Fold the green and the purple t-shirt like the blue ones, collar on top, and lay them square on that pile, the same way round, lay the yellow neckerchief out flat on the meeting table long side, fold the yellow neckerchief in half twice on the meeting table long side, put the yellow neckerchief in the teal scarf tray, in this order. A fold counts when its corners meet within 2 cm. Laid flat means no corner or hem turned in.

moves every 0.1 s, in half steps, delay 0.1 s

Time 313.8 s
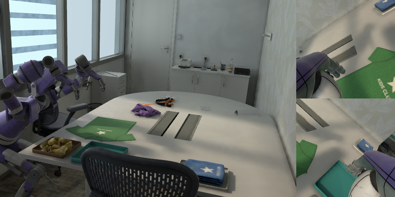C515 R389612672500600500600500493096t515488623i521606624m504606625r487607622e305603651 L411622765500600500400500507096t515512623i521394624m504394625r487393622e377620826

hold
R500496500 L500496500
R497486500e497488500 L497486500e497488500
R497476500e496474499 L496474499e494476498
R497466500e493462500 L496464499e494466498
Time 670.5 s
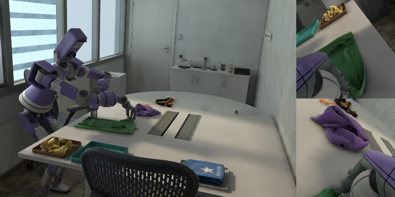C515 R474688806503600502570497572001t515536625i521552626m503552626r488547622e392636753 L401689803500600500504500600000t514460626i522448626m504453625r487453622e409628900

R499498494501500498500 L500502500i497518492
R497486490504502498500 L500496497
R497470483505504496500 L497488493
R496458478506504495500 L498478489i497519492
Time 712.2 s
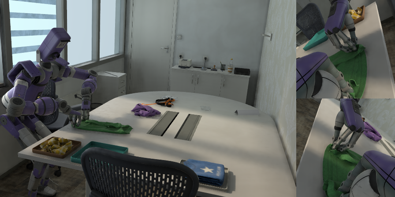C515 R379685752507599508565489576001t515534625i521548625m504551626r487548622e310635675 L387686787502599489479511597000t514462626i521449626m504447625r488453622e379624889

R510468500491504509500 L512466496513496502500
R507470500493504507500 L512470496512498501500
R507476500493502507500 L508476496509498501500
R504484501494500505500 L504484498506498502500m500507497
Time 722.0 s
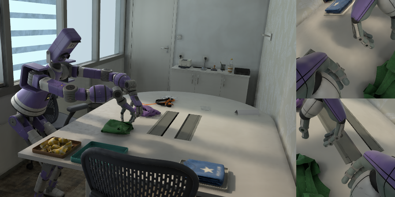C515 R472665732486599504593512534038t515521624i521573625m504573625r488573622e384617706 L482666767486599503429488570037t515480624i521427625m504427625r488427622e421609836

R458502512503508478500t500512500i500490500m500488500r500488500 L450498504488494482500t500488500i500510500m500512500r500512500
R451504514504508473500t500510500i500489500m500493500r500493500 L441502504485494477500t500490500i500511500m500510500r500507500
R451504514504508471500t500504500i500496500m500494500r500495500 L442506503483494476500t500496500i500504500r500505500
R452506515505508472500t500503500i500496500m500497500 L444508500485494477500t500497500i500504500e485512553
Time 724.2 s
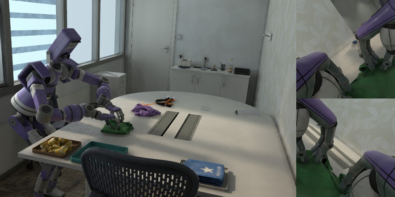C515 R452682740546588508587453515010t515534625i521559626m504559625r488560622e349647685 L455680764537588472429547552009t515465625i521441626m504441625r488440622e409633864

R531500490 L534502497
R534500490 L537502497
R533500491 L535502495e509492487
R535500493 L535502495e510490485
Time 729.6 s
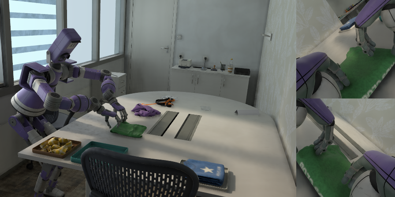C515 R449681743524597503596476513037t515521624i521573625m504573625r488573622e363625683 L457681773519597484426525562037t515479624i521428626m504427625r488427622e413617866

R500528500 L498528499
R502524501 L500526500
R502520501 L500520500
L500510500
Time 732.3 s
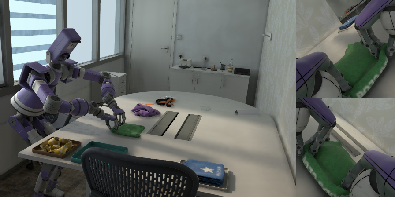C515 R449687743526597504596474514007t516532625i521554626m504555625r487550622e362630684 L457687772520596483426526562006t515467626i521447626m504445626r488452621e412623865

R500500497e503490500 L500502503t502471489e504490498
R497490498499502504500i497485494m501493497 L500492503503500502500
R497478498498500506500i495486494 L498480503504500505500i493513494m501510495
R496466499498500506500 L496468502505500506500t502470488
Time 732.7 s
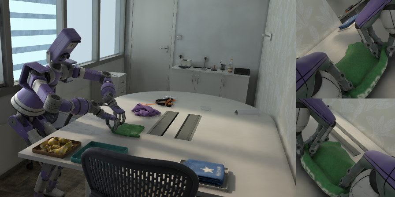C515 R449686743525597503596475513004t517534625i524553626m504553625r487549623e363629684 L457686772519597484426525562004t516468626i527451625m504447626r488453622e413621865

R496458499500500507500 L496460502505500506500i494514494
R495460497500500507500t502525490i499484493 L496460502505500506500
R496464495498500506500 L498462503504500505500
R498470496498500506500 L497470500505500503500i493512495
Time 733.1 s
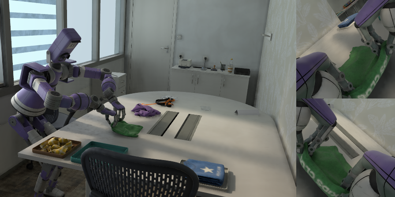C515 R447677743519598503597480513004t516534625i522553626m504553625r487548622e364623683 L456677772514598487425519563003t516468626i527452625m504447626r488453622e414614865

R498480499 L497482500503500502500
Ri497485494
hold
hold
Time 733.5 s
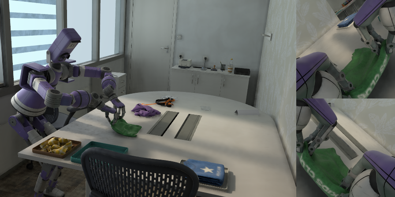C515 R447674743517598502598483514004t516535625i521554626m504553625r487548622e364620682 L455674773513599489424517563003t516468626i527452625m504447626r488453622e414611865

Ri500484493
hold
hold
hold
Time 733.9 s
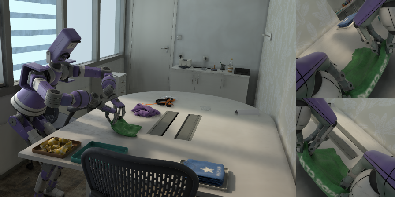C515 R447674743517598502598483513004t517534625i523553626m504553625r487548622e364620682 L455674773513599489424517563003t516468626i527451625m504447626r488453622e414611865

Rt501526490
R498496499 L499494502
R494484501 L495482504
R488468504499500502500m500493497e497476493 L489468505502502501500e500474510
R479454505e497468490 L481458506e497466510
R473448508500498503500e494468488 L475450507502502501500
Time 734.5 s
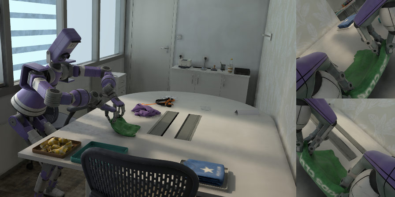C515 R446670743517599502598483513004t517535625i523553626m504553625r487548622e364618682 L454671773513599489425517564003t516468626i527451625m504447626r488453622e414609866

R473448508 L473446508500502503500
R473448508499498504500 L471446509502502504500
R473448510 L473450510
R470448511 L471450509
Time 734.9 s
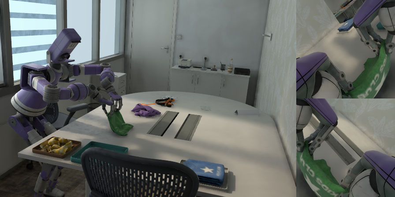C515 R440659745515599503598485514004t517535625i523553626m504553625r487548622e363612679 L448659775511599490425515565003t516468626i527451625m504447626r488453622e413602870

R469450510498500503500 L471450509503502502500
R467450509499498504500e495466497 L470450511e491466513
R467454509499498504500e491466491 L468452511502502504500
R467456506 L466454510502502504500
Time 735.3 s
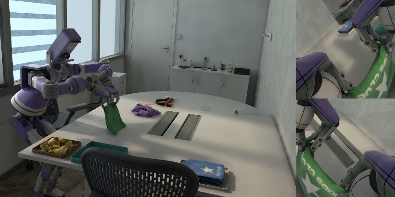C515 R433648747513599502598487515004t517535625i523553626m504553625r487548622e361605678 L442648777510599491425514565003t516468626i527452625m504447626r488453622e410596873

R465454507499498504500 L464454509503502502500
R463450508499498504500 L465452507503502502500
R463454508499498504500 L465456507504502505500
R464458509499500504500 L465458507
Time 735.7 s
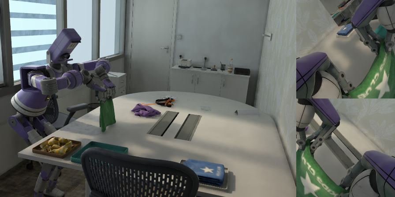C515 R425638749511599502598489516004t517535625i523553626m504553625r487548622e360599677 L434638779508599493426511566003t516468626i527451625m504447626r488453622e408591875

R471466509499500504500 L471468509e489476505
R480476508 L480478508502500501500
L490490503
hold
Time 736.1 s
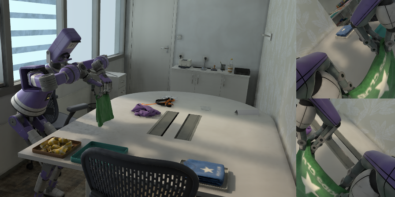C515 R418630751509600502598491517004t517535625i523553626m504553625r487548622e359595677 L428631781507600494426509567003t516468626i527452625m504447626r488453622e406586876

R501500498
L502500501
R500500500
hold
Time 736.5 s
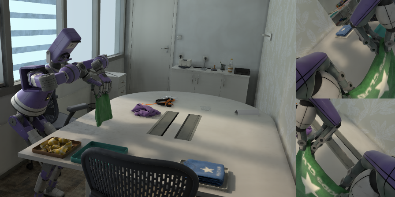C515 R418630751509600502598491517004t517535625i523553626m504553625r487548622e359594677 L427630781506600494426509567003t516468626i527452625m504447626r488453622e406586876

hold
hold
hold
hold
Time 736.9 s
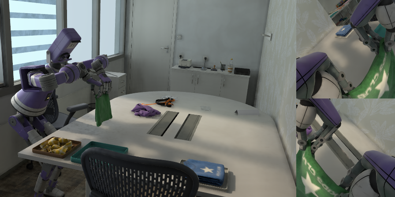C515 R418630751509600502598491517004t517535625i523553626m504553625r487548622e359594677 L427630781506600494426509567003t516468626i527452625m504447626r488453622e406586877

hold
hold
hold
hold
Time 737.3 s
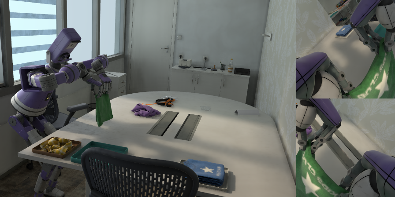C515 R418630751509600502598491517004t517535625i523553626m504553625r487548622e359594677 L427630781506600494426509567003t516468626i527452625m504447626r488453622e406586877

hold
hold
hold
hold
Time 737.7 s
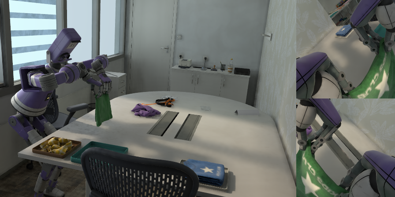C515 R418630751509600502598491517004t517535625i523553626m504553625r487548622e359594677 L427630781506600494426509567003t516468626i527452625m504447626r488453622e406586877

hold
hold
R503502500 L503502500
R510512497499500502500 L510510497502500501500
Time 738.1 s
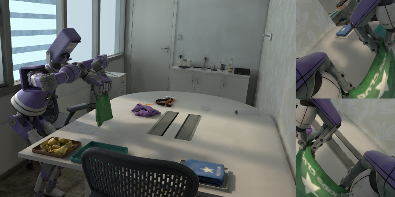C515 R418630751509600502598491517004t517535625i523553626m504553625r487548622e359594677 L427630781506600494426509567003t516468626i527452625m504447626r488453622e406586877

R516522494499500504500 L518522496503500502500
R526534491499500504500 L527536492502502504500
R535544488499500504500 L534544490504502505500
R540546489498498506500e511518505 L538548488505500503500
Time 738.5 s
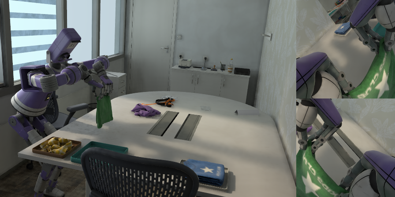C515 R421634750506600501598494517004t517535625i523553626m504553625r487548622e360597678 L430635780505600495426506567003t516468626i527452625m504447626r488453622e408588875

R540546489498500506500e515512510 L538548488505500503500
R540544489498500506500 L540544489504500505500
R540544489498500506500 L542542488504500505500
R540544489498500506500 L542542488504500505500
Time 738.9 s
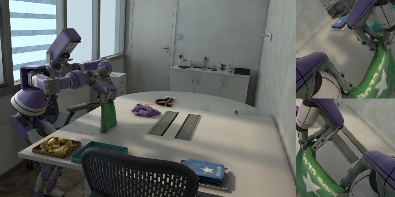C515 R429644748501600500599499517004t517534625i523553626m504553625r487548622e363600680 L438644777501600499426501567003t516468626i527452625m504448626r488453622e411592870

R541542487498500506500 L541542490505500503500e514510473
R541542487500500507500 L541542490505500503500
R541540487498500506500 L541542490504500505500
R541544490498502506500 L541544490505500506500
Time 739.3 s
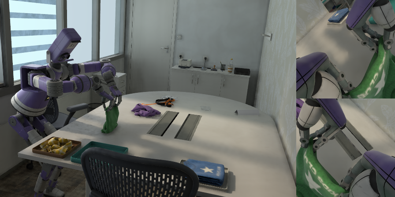C515 R437651746497600500598503517004t517534625i523553626m504553625r487548622e367604683 L446652775498600502426497567003t516468626i527452625m504448626r488453622e414594864

R542544488498502506500 L541544490507498505500
R542544488498500506500 L542544488505498503500
R542542488498500506500 L544542490504500505500
R542542488498502506500 L543542491504500505500
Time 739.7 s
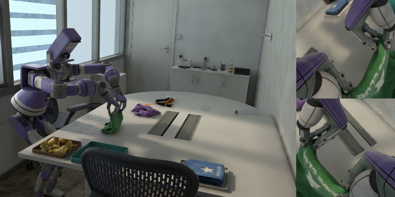C515 R446661743491600499598510516004t517534625i523553626m504553625r487548622e372608688 L455662773492600506425490566003t516468626i527452625m504448626r488453622e418599857

R544544487498502506500 L541544490505498503500
R544544487498500506500e526510533 L544544487505500503500
R541542487498500506500e526512536 L544542487505500503500e510520451
R544542487498500506500 L542544488507500505500e506522450
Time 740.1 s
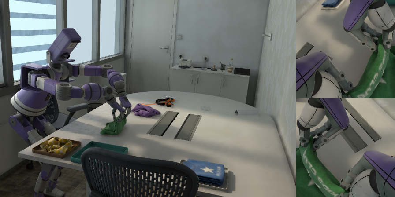C515 R454669741486599498598514515004t517534625i523553626m504553625r487548622e378612694 L463669770489599509425486565003t516468626i527452625m504448626r488453622e420604848

R541544487498500506500 L540542489505500503500e505524447
R534536487499500504500 L533536491503500502500e503524458
R524526490498500503500 L523526495503500502500
R515516493 L512516496
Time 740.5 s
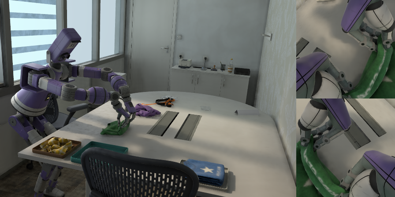C515 R463678739480598498597520515004t517534625i523553626m504553625r487548622e383615703 L472678768485598513426480564003t516468626i527452625m504448626r488453622e421608838

R505506496
hold
hold
hold
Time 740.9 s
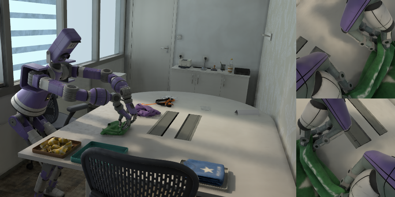C515 R465680738479598497597521515004t517534625i523553626m504553625r487548622e384616705 L474680767484598514426479564003t516468626i527452625m504448626r488453622e421610835

R505482496498500506500 L507482500505500503500
R508462496497500510500 L511460498509500509500
R511452495498500513500 L511450498509502511500
R509456494498500513500 L510454500507502510500
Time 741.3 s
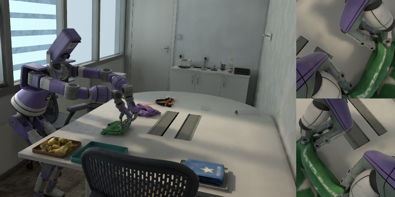C515 R466674737474597496595526515004t517534625i523553626m504553625r487548622e386614708 L475675767480596517427473563003t516468626i527452625m504448626r488453622e421608832

R505474496499500509500 L507474500505500506500
R501492498 L503490500
hold
hold
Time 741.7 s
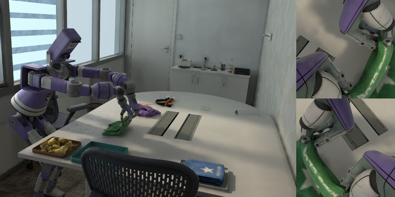C515 R467669737469595496594531515004t517534625i523553626m504553625r487548622e388611713 L476670766476595520428469563003t516468626i527452625m504448626r488453622e421606827

hold
R502504497i497485494 L502502501t502470489
R506506495498500499500t500517494i498493497m500500499r500506500 L504506501500500497500t501479493i494506497m500501498r499494501
R512512494500500493500t498499498i499509499m500512500r500514501 L512512501495500494500t500498498i495489501m500488500r499486501
R517518493502500484500t498487499i499521500m500518500r500523500 L518516498491500489500t500511499i497478501m500483500r500476500
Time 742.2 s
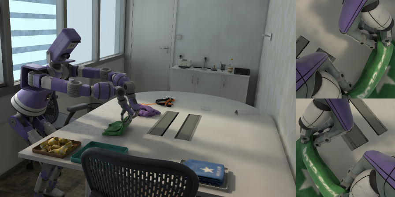C515 R468670737470595496594530515005t517535625i522554626m504555625r487551622e388611713 L477670766477595519428470563004t515467626i524450626m504446625r487449622e421606827

R523522492503500478500t498483500i499519499m500517500r501516499 L525520496487500484500t500515499i498483498m501484499r500482500
R529522491504500473500r501509499 L529524494482502480500t500514500i498483498m500489500r501490499
R532520489505500469500t500495500i500503499m500504500r500506499 L532522493478500475500t500505500i499492499r500495499
R530518489506500467500r500504500 L530516492478500475500i500497500e499514529
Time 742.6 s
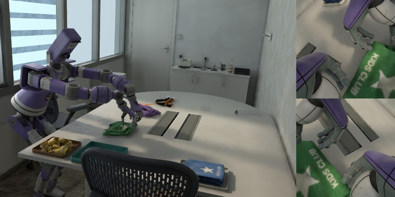C515 R474675735487599498598513515039t515520624i521575625m504574625r488571622e386615710 L483675765490599509426487565038t515481624i521427625m504427625r487429622e421610831

R517510493503500478500i500499500 L519510494486500482500t500499500r500498500e500506517
L507504497495500494500
hold
R500502500
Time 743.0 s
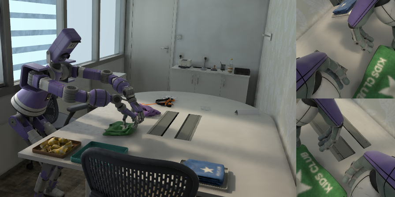C515 R478676734500600500599500515039t515520624i521574625m504574625r488574622e384618706 L487677764500600500425500566039t515480624i521426625m504426625r487426621e421612835

hold
hold
L498500499
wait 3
R500480500 L500480503
